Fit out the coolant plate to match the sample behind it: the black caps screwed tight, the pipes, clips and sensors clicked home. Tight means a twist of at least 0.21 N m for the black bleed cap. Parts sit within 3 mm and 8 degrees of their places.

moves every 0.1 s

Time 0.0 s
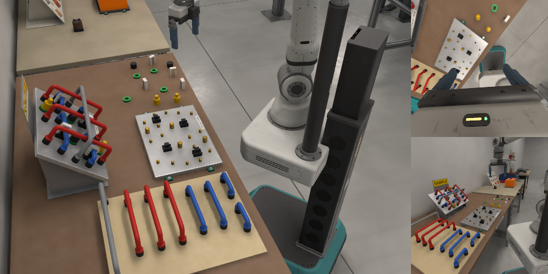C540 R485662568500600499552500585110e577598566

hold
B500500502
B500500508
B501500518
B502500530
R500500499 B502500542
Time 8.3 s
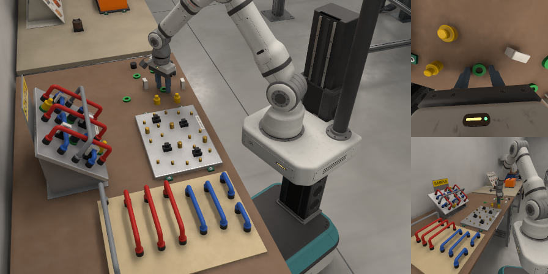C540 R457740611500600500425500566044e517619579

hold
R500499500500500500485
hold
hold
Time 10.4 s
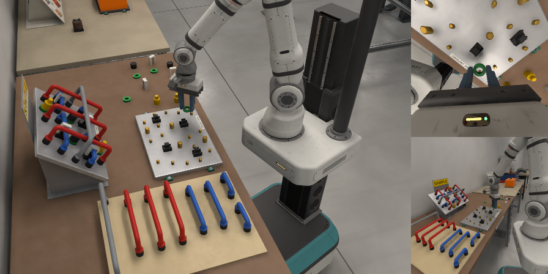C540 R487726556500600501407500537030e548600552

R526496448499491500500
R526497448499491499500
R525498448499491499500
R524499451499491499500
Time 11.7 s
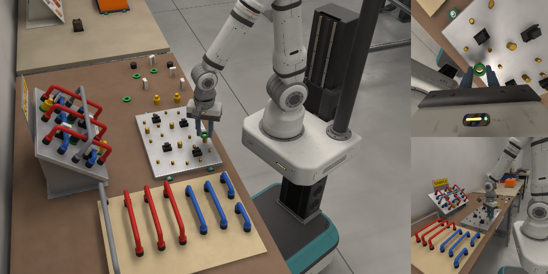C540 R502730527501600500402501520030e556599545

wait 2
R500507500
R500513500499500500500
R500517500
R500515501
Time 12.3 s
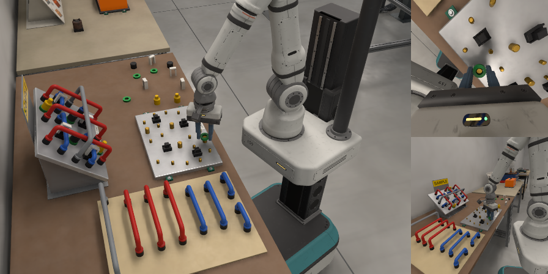C540 R502734527501600500402501520030e552600544

R500510501
R500504500
hold
hold
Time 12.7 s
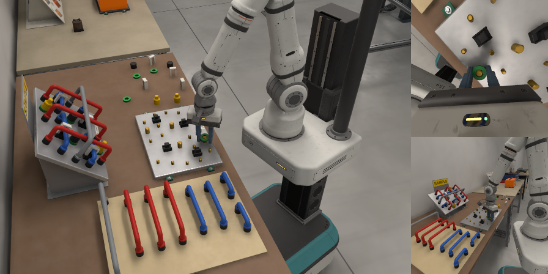C540 R502737527501600500402501520030e549600543

hold
R500500500500500500509
hold
hold
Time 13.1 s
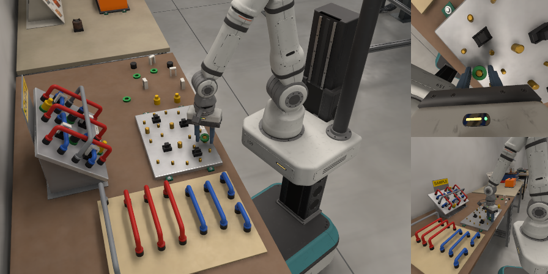C540 R502737527501600500402501520039e549600543

hold
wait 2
R500493500
R500485500
R500481500
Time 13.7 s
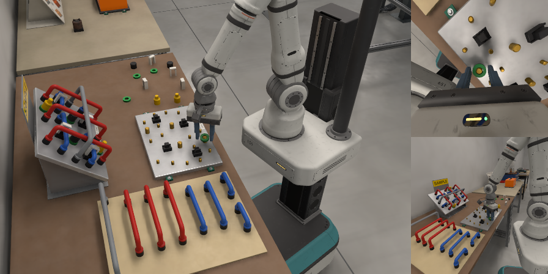C540 R502733527501600499402501520039e552600544

R500483500
R500490500
R500496500
hold
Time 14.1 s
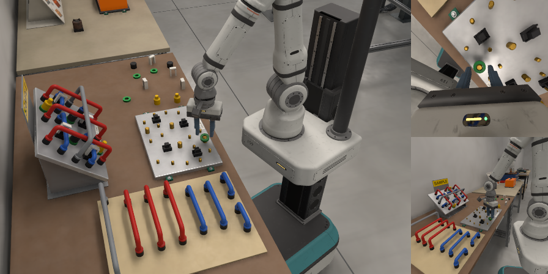C540 R502729527501600499402501520039e557599546

R500500500501500500482
hold
R500500500
hold
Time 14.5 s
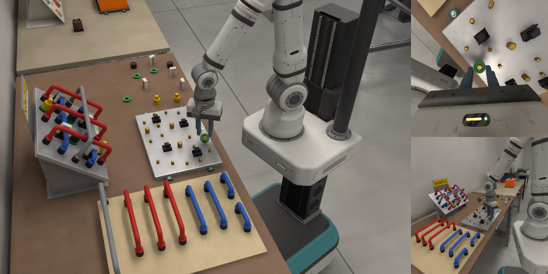C540 R502729527501600500402501520024e557599545

hold
hold
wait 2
R500503500
R500507500
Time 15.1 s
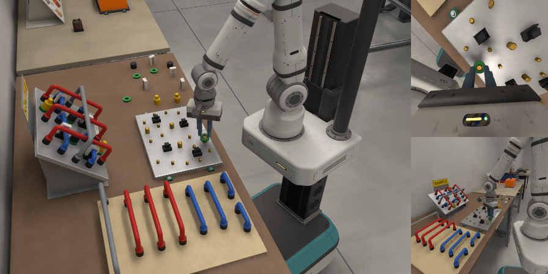C540 R502730527501600500402501520021e557599545

R500510500
R500511500
R500511500
R500509500
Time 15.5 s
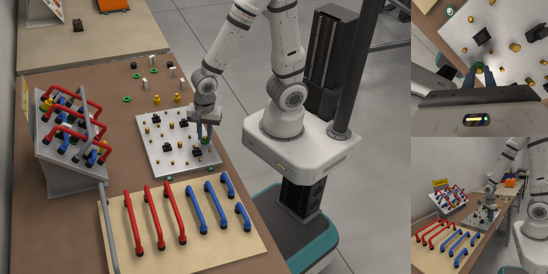C540 R502735527501600500402501520021e552600544

hold
hold
R500500500
hold
R500499500
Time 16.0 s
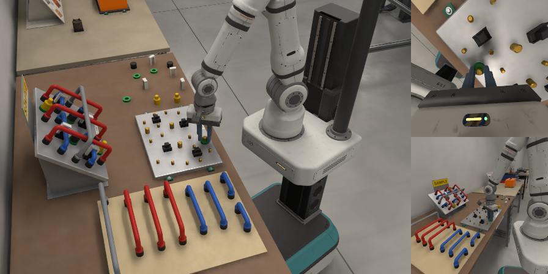C540 R502735527501600500402501520021e551600543

R500490500
R499480501
R496471504500501500500
R489470510500503500500
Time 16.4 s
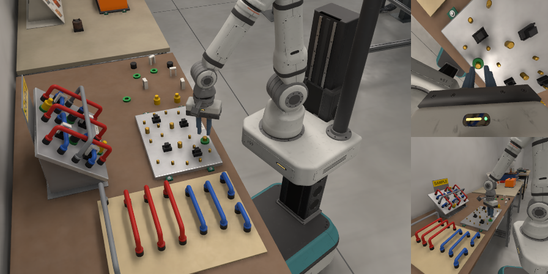C540 R501727528501600500402500521021e558599546

R475479521500505500500
R462491532500507500500
R455500539500508500500
R454504540500509500524
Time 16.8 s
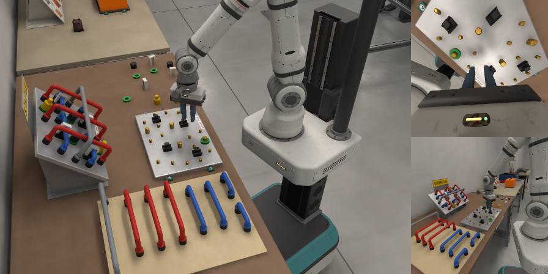C540 R485723541501600499405501530021e553599548

R455505540500509500500
R454506540501509500500
R454506540501509500500
R454506539501509501500
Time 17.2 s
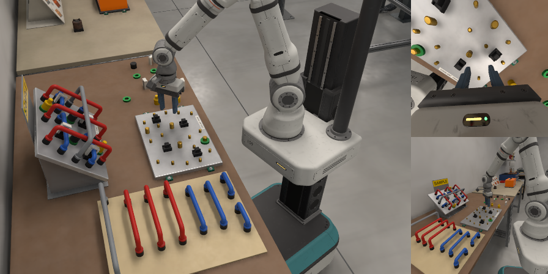C540 R467725557501600499409501542045e537604552

R454506539501508501500
R454506540501508500500
R454506540500509500500
R454506539500509501500
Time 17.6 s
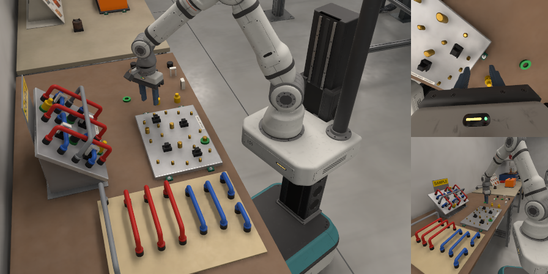C540 R447727573501600499415502553045e521611559

R455506539501509501500
R455506539501509500500
R455506538500509500500
R458507535500508501500
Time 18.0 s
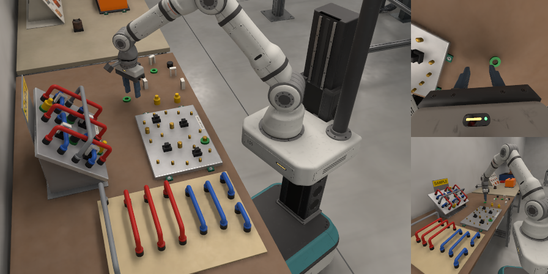C540 R429729588501600499423502563045e507622567

R470511526500505501500
R483515515501503501500
R493515506
R498512501
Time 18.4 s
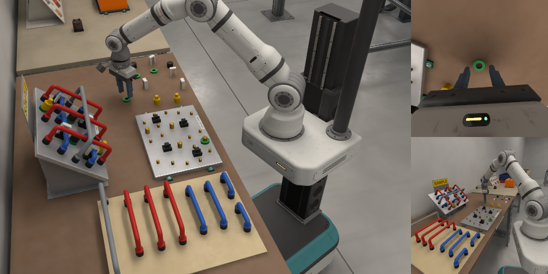C540 R422735594501600500425501566045e499631571

R500507499500500500500
hold
hold
hold
R501504500
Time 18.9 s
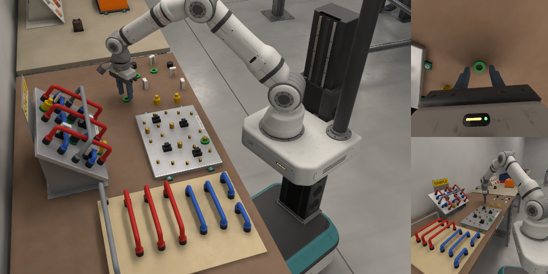C540 R422736593501600500425501566045e499631571

R501509500
R501511500
R500509500
R500505500
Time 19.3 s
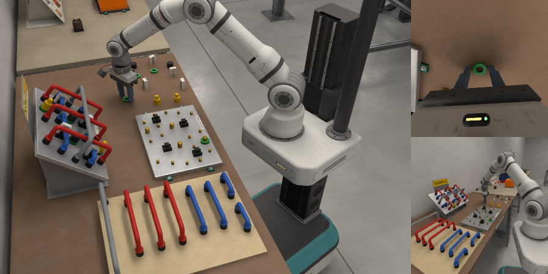C540 R422740593501600500425501566045e498633572

hold
hold
R500500500500500500484
hold
hold
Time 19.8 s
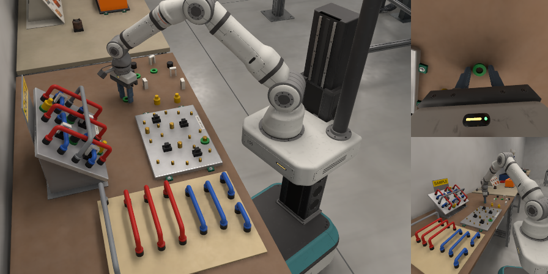C540 R422740593501600500425501566037e497633572

hold
hold
hold
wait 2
R501491499
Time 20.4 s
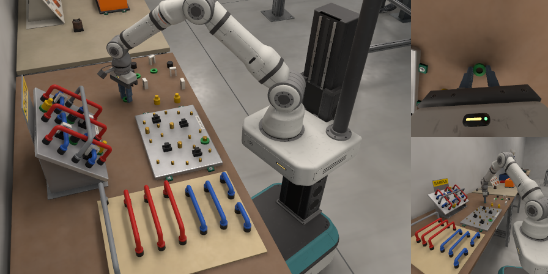C540 R422740593501600500425501566029e497633572

R504482496500501500500
R512474484500503500500
R521473472500505500500
R529478462500507500500
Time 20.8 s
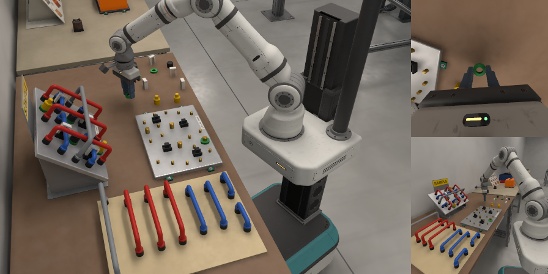C540 R428730586500600500429500570029e504626568

R532486458500509500500
R534493456500509500500
R534495455499509500500
R535496455499509499500
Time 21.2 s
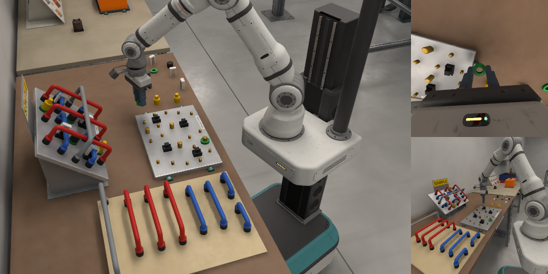C540 R443727568500600500438500579029e515615559

R534496455500509499500
R534497455500509500500
R534496455499509500500
R534496455499509500500
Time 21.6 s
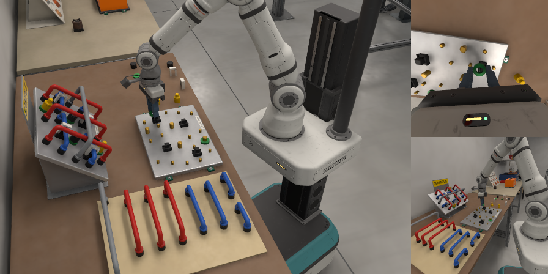C540 R457726550500600500449500586029e526608551

R534496455500509499500
R534496455500509499500
R534497455499509499500
R534498455499509500500
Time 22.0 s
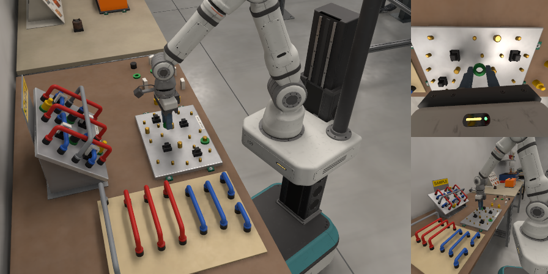C540 R472725531501600500461500592029e537604545

R532499458499508500500
R524505468499506500500
R515511480499504499500
R506513491
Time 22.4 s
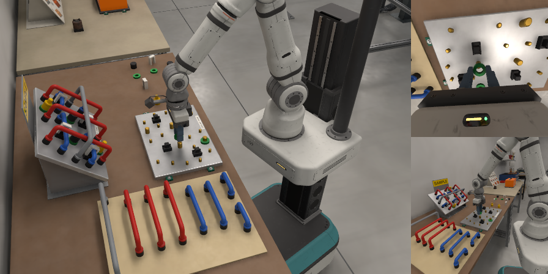C540 R481728520501600500468500595029e542602541

R502511497
R500506500
hold
hold
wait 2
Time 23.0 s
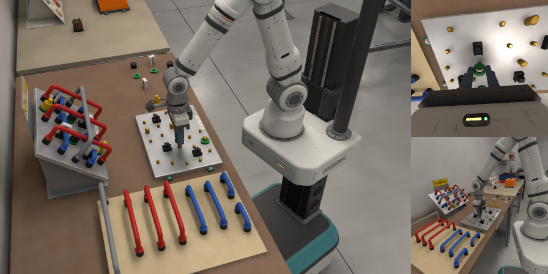C540 R481730520501600499468501595029e540603540

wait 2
R500507500
R500514500501500501500
R500517500
R500515500
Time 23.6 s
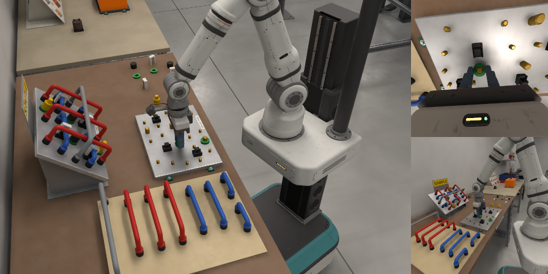C540 R481734520500600500468500595029e537604539

R500510501
hold
R500500500
hold
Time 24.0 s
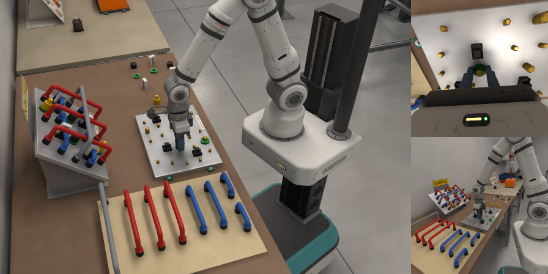C540 R481737520500600500468500595029e535605538

R500500500500500500509
hold
hold
hold
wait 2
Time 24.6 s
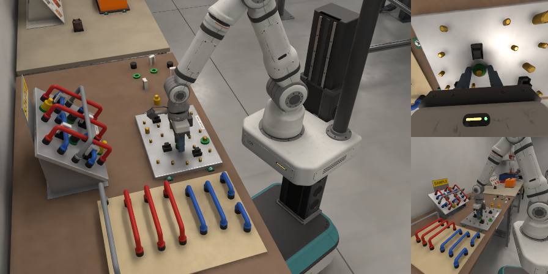C540 R481737520500600500468500595038e535605538

R500490500
R499480501
R496474508
R492476519
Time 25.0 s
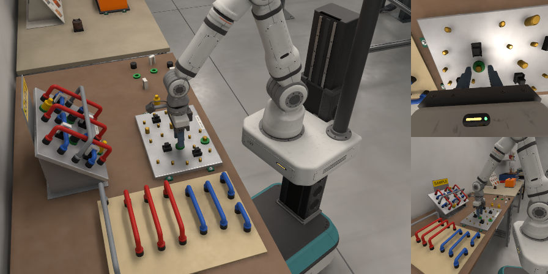C540 R480730521500600500468500595038e539603540

R485484535
R479492547500500500506
R476499554
R475501555
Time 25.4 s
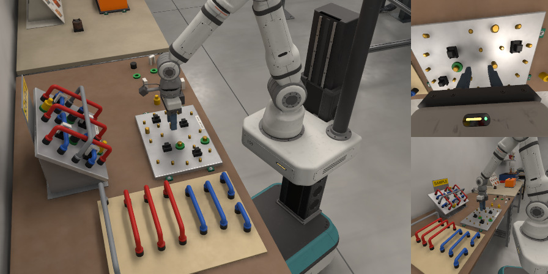C540 R472726538500600499468501595039e538603546

R476501556
R475501556
R475502555
R475502555
